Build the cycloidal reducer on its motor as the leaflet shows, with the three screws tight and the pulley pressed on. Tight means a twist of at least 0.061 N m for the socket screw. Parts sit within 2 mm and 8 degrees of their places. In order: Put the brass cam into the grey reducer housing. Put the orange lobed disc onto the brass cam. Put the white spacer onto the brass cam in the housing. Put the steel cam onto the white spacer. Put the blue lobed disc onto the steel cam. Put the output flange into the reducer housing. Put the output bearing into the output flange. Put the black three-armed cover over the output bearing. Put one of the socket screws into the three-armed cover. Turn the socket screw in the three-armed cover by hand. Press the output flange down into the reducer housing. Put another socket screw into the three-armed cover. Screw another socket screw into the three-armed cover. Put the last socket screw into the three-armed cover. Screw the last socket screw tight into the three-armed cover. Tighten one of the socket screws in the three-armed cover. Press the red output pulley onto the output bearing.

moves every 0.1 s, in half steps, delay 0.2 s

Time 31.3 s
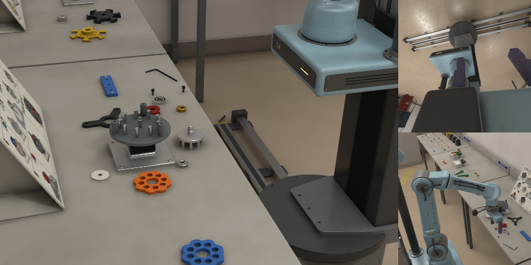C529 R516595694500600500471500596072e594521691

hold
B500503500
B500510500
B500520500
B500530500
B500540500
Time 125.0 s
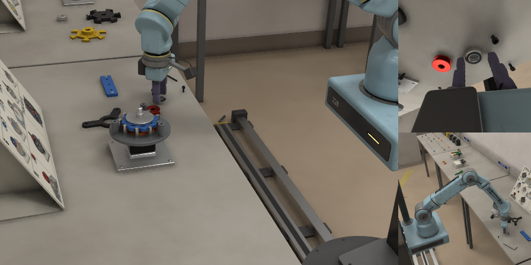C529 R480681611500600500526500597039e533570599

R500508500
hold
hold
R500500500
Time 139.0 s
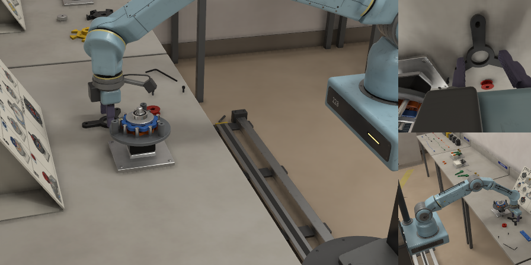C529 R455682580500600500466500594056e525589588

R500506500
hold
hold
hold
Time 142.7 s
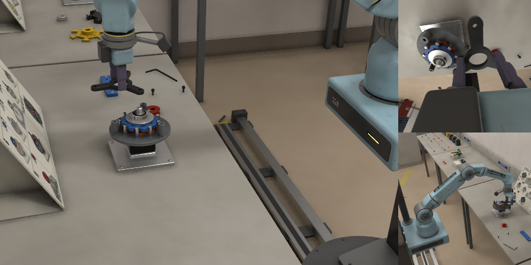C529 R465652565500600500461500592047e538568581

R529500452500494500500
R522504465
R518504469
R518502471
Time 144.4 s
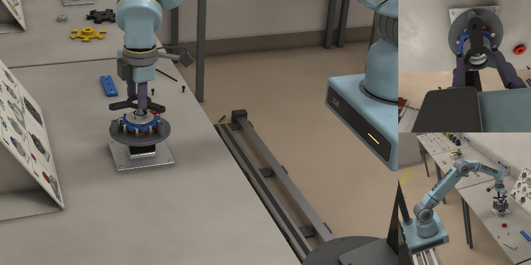C529 R476652547500600500455500589047e544564572

R500512502
R500512502
R500512500
R500512500
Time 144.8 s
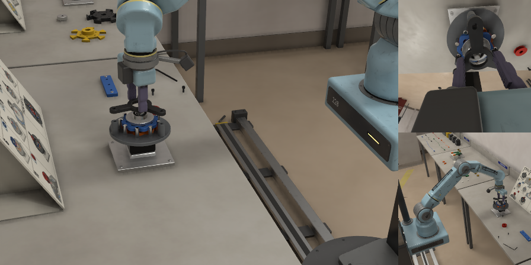C529 R476654548500600500455500589047e543564572

R500512500
hold
hold
hold
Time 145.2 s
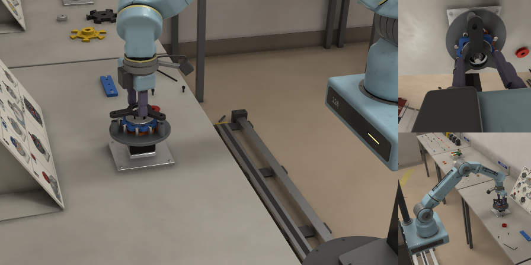C529 R476657548500600500455500589047e543566571

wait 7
R500502500500498500500
hold
R500502498
R500504498
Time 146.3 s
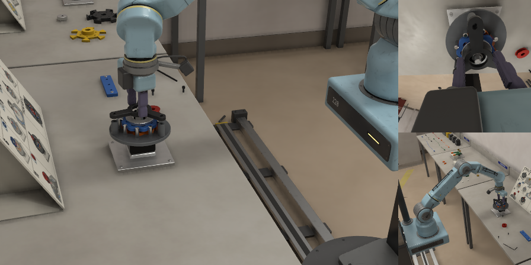C529 R476657547500600500455500589047e543566571

hold
R500504500
hold
R500504500
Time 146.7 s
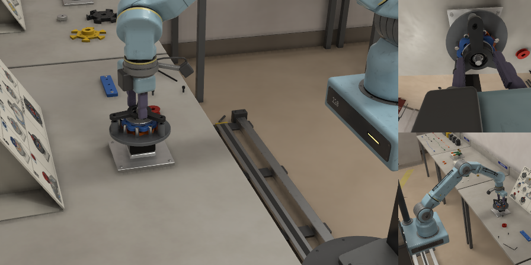C529 R476658547500600500454500589047e542566571

hold
R500504500
hold
R502504500
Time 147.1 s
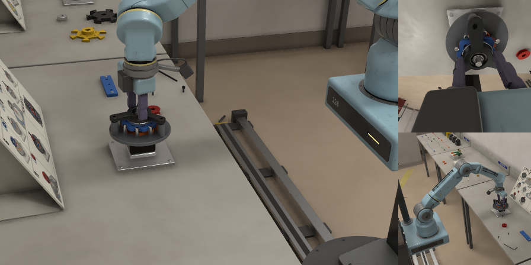C529 R476658547500600500454500589047e542566571

hold
R500502500
R498502500
R500504500
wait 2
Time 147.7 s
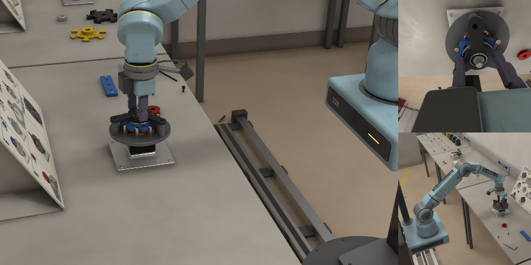C529 R476659547500600500454500589047e542567571

hold
hold
hold
hold
hold
hold
hold
R498502500
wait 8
R500502498500502500500
R500502498500502500514
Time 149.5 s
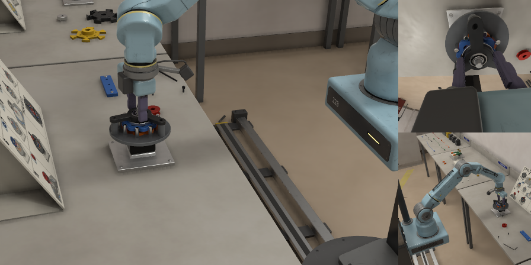C529 R476659547500600500454500589047e542567571

R500504498500500500506
hold
R500500498
hold
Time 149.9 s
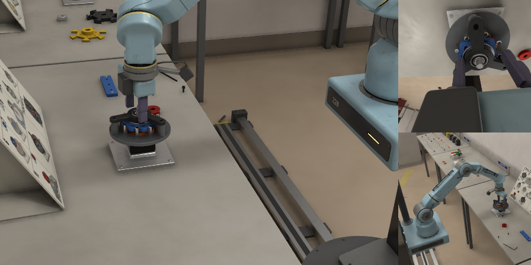C529 R476660547500600500455500589052e542567571

hold
R502498498
R502492498
R500484500
